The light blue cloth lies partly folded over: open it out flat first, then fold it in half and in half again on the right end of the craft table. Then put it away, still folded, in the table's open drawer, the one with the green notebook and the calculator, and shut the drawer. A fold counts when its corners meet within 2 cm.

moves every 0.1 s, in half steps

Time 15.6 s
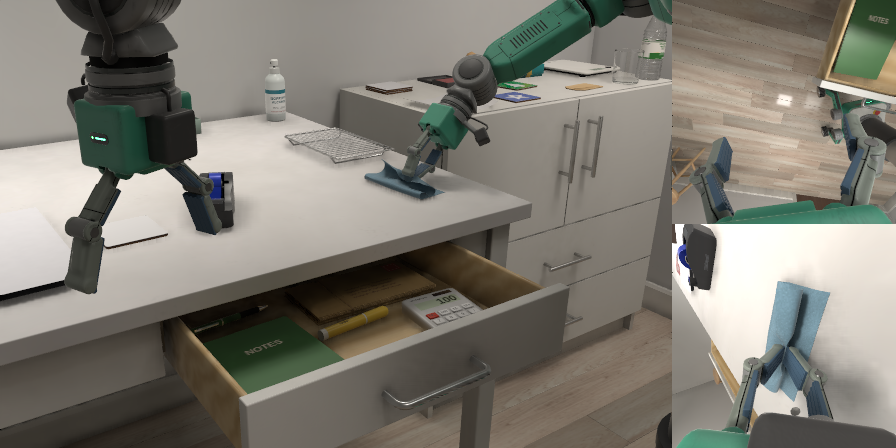C521 R535597555444570457556571543003e639514577 L463560379500600500553500585116e529454367

hold
hold
hold
hold
R500496496
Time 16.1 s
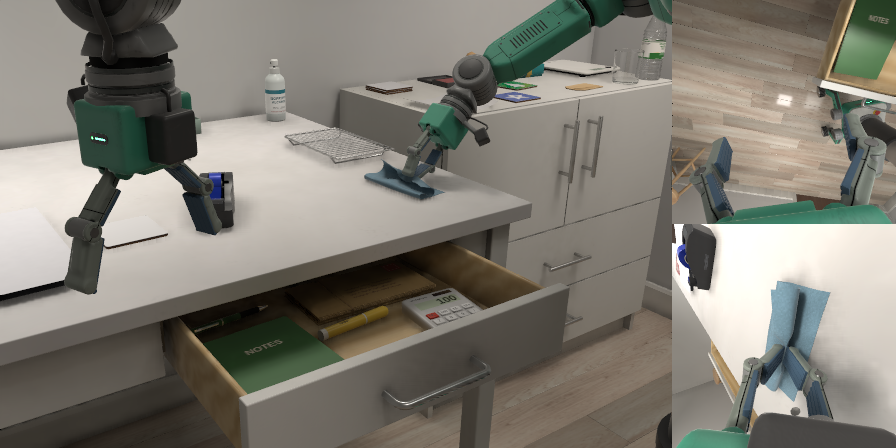C521 R535597555444571457556571543003e639514576 L463560379500600500553500585116e529454367

hold
R499496497
hold
hold
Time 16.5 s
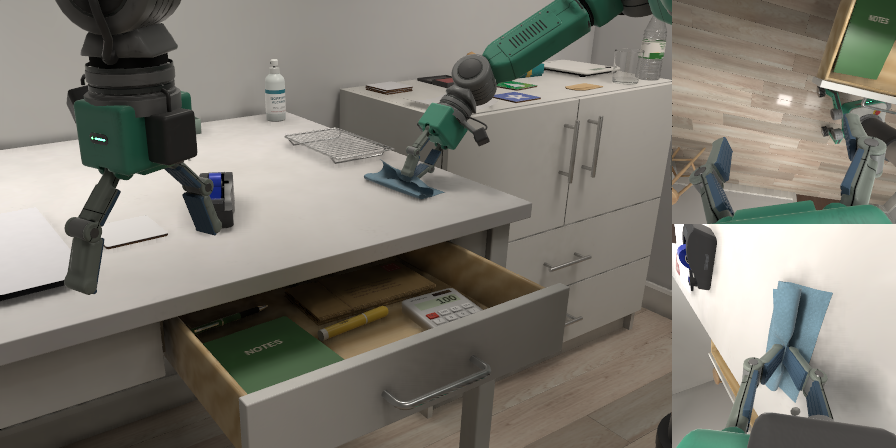C521 R535597555444571457556571543003e638514576 L463560379500600500553500585116e529454367

hold
R503496499500500500517
hold
hold
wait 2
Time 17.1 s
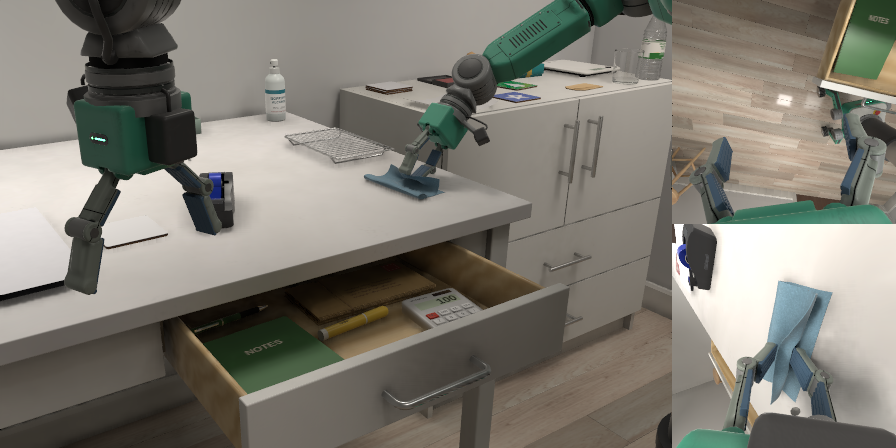C521 R535597555444571457556571543020e638514576 L463560379500600500553500585116e529454367

hold
hold
R506492501
R512488506501500498505
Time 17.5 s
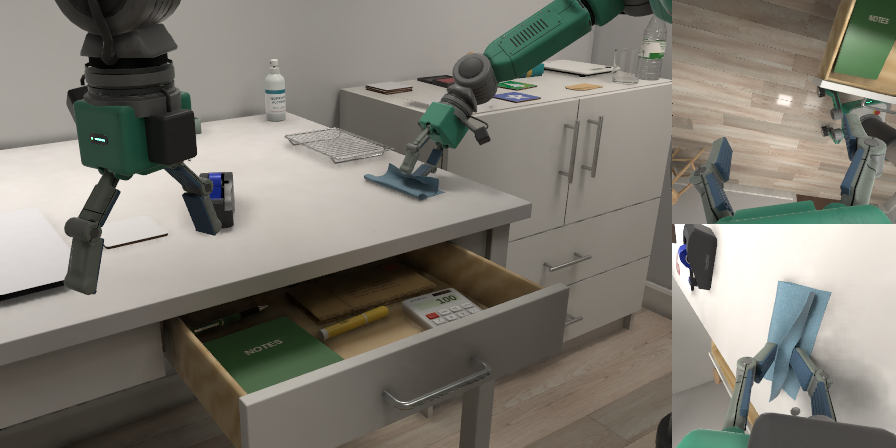C521 R535597555444571457556571543020e639514576 L463560379500600500553500585116e529454367

R519480512503500495500
R522472514507498490512
R516468513518494482500
R508468511526486475500e453432469
